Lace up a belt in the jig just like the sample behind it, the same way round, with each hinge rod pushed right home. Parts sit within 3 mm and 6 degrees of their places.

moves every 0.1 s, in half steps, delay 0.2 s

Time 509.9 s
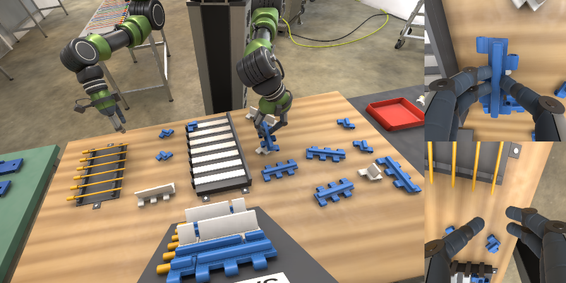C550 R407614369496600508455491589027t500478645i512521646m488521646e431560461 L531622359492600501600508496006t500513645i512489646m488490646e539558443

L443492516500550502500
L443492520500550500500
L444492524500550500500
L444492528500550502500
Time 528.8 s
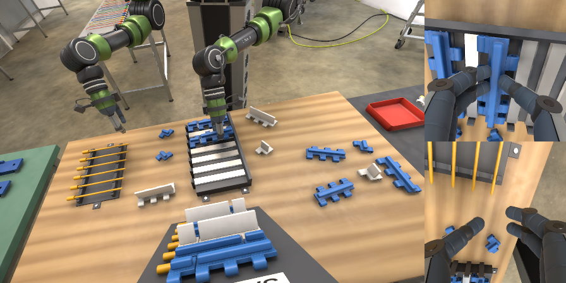C550 R407614369496600508455491589027t500478645i512521646m488521646e431560461 L492626366499600509517509402006t500511645i512488646m488488646e551557439

L502514500
L500516502
L500514502498500502500
L500510502
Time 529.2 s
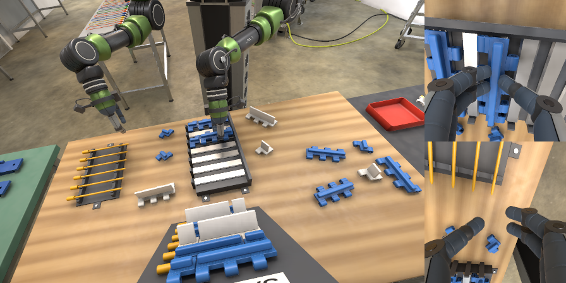C550 R407614369496600508455491589027t500478645i512521646m488521646e431560462 L492628366493599509516510402006t500511645i512488646m488488646e551557441

hold
hold
hold
hold
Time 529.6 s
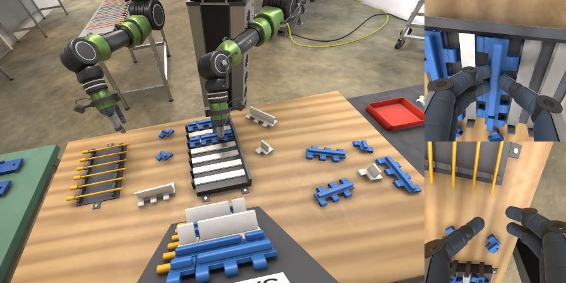C550 R407614369496600508455491589027t500478645i512521646m488521646e431560461 L492629366493599509516510402006t500511645i512488646m488488646e551557441

L500500502t500490496i500508497m500509497
Lt500499500i500501500m500501500
Lt500502500i500498500m500499500
L500498502t500503500i500497500m500497500
L500494502t500503499i500496499m500496499
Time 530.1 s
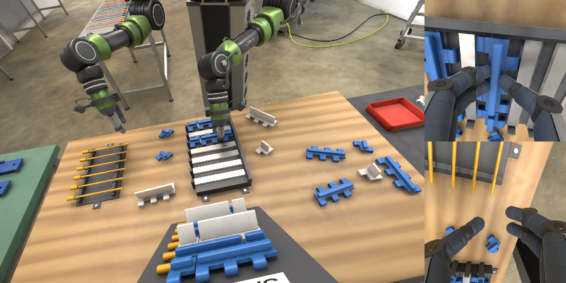C550 R407614369496600508455491589027t500478645i512521646m488521646e431560461 L492630366493599509516510402008t500512645i512487647m488487647e551557441

L500488502t500508500i500493500m500493500
L494474504500504500500i500495500m500494500
L483462507500508500500
L451464516500518498500
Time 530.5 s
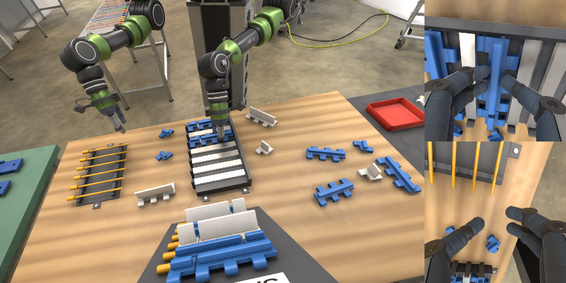C550 R407614369496600508455491589027t500478645i512521646m488521646e431560461 L492629366493599508516510402019t500518645i512482646m488482647e551557441

L418476524500528496500i500499500
L390490532500536496500
L377500538500540496500
L371504538500542498500
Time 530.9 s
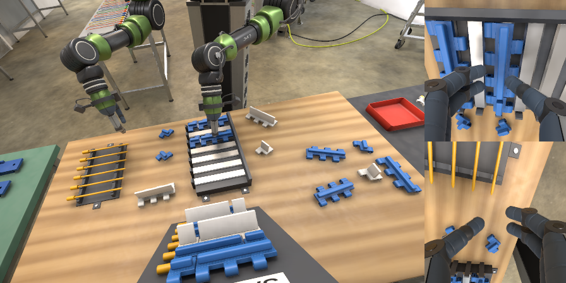C550 R407614369496600508455491589027t500478645i512521646m488521646e431560461 L484624369495599509505509401025t500522645i512480646m488479647e550558435

L371506540500544498500
L371506540500544498500
L371508540500544498500
L377516540500542498500
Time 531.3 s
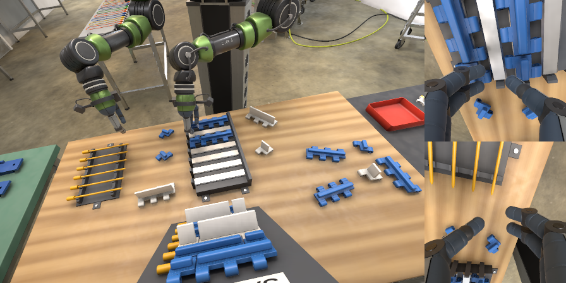C550 R407614369496600508455491589027t500478645i512521646m488521646e431560462 L463625374500600509483509402025t500522645i512479646m488479647e541560426

L386526535500540498500
L416538526500532498500
L445544518500524500500
L475536510
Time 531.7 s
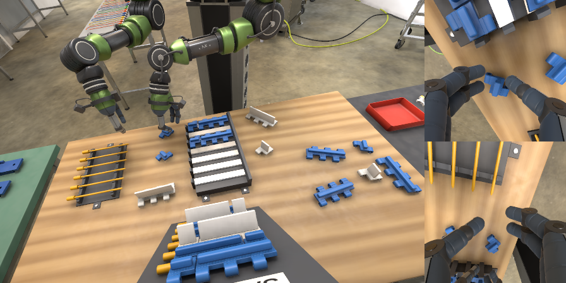C550 R407614369496600508455491589027t500478645i512521646m488521646e431560462 L444628380504600508461509409025t500522645i512479646m488479647e528560421

hold
hold
hold
hold
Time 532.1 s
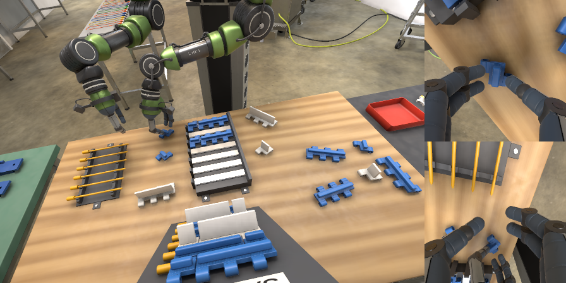C550 R407614369496600508455491589027t500478645i512521646m488521646e431560462 L439633382505600508453509412025t500522645i512479646m488479647e525559420

hold
L500510502498502500500t500495500i500504500m500505500
L502522502
L502526502t500495500i500504500m500505500
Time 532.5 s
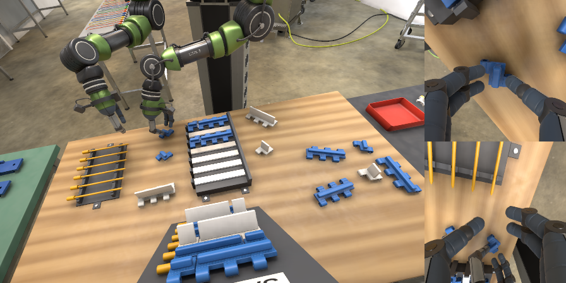C550 R407614369496600508455491589027t500478645i512521646m488521646e431560462 L439633382504600508453509412024t500521645i512480646m488480647e525559420

L502524502t500495500i500504500m500505500
Lt500495500i500504500m500505500
Lt500495500i500504500m500505500
L502502500t500495500i500504500m500505500
